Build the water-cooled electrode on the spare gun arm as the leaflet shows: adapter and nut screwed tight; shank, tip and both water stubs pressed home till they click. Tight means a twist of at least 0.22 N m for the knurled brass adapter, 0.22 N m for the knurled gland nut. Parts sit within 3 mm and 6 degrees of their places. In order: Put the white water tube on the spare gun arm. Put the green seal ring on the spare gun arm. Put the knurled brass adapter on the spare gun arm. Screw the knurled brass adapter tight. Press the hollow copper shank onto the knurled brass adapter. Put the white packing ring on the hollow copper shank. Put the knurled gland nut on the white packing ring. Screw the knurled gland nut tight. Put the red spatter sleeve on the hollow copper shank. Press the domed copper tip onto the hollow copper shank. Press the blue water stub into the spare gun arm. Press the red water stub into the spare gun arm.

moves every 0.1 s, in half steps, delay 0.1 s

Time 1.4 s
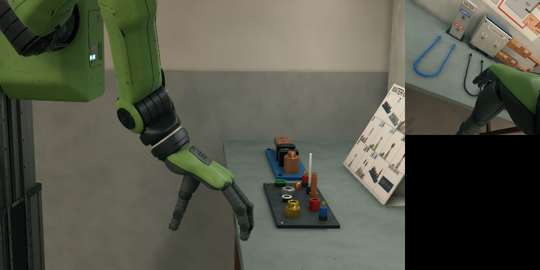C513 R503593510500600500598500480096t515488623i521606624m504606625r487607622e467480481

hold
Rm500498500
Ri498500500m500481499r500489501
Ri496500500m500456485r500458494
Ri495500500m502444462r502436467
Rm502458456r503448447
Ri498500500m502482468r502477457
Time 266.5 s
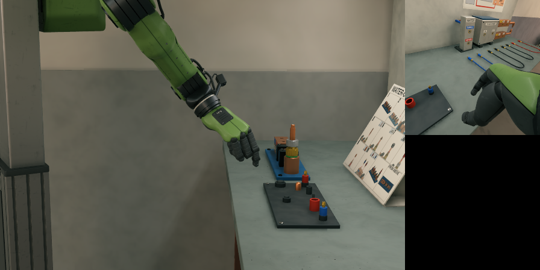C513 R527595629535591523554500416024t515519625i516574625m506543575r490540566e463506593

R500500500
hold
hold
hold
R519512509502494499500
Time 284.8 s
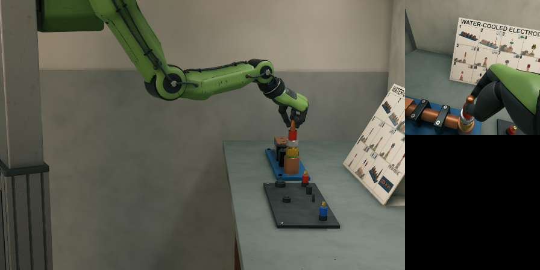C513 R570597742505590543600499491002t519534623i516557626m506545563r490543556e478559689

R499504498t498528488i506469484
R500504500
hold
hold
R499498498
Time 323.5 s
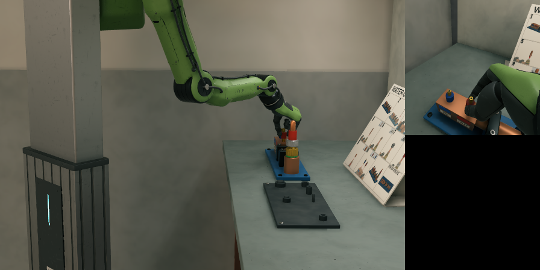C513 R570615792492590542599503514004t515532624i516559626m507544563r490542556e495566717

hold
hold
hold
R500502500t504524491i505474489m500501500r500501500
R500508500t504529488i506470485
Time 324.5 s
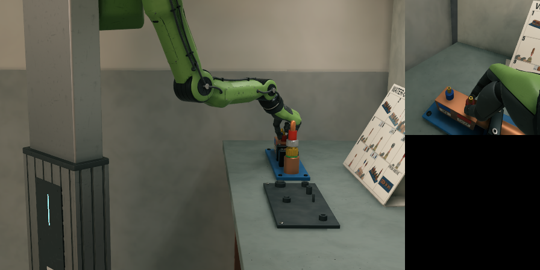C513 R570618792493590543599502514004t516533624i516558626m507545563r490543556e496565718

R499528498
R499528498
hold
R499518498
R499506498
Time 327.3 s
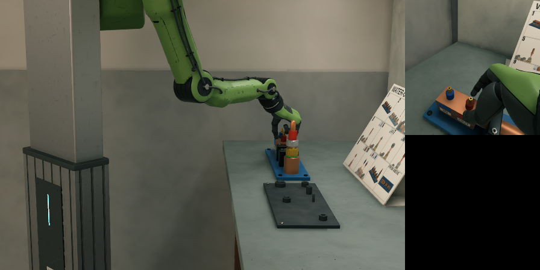C513 R569617792492590542599502514020t515523624i515571625m506543574r490540566e495566717

R468448464
R447436475500496500500t500491500i500509500
R435432483500494500500t500483500i500517500
R433434488500492500500t500475500i500524500
R439440490500492500500t500475499i500524499
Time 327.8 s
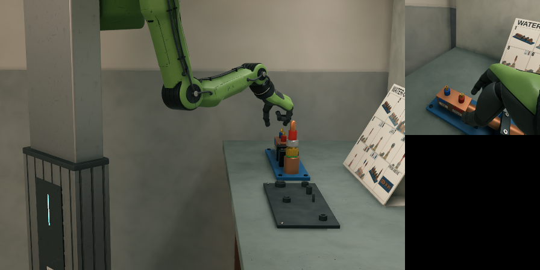C513 R562604784494591542599500514026t515519624i515576625m506544574r490540566e486570707

R448448491500492500500t500481498i500517498
R457460493498494501500i500509498
R472476497498496501500
R487490501
Ri500501500
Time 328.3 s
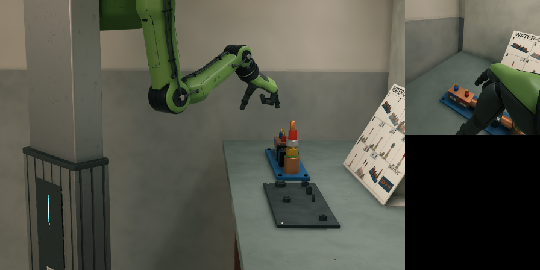C513 R548590780492591541598500521070t515489623i515605624m506544574r490540566e479571705

R499500503500500500500
hold
hold
hold
hold
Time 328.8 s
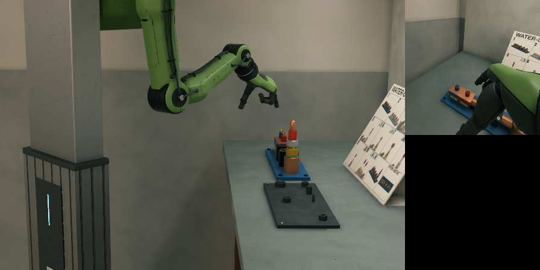C513 R547590781491591541598500521071t515488623i515606624m506544574r490540566e478571705

hold
hold
hold
hold
hold
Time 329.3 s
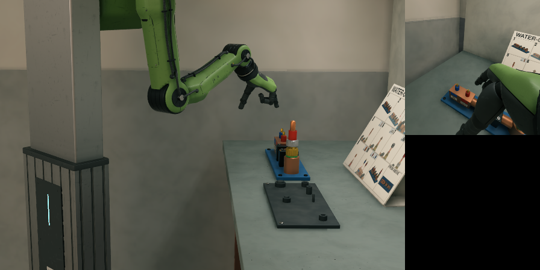C513 R547590781491591541598500521071t515488623i515606624m506544574r490540566e478571705

hold
hold
hold
hold
hold
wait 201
done
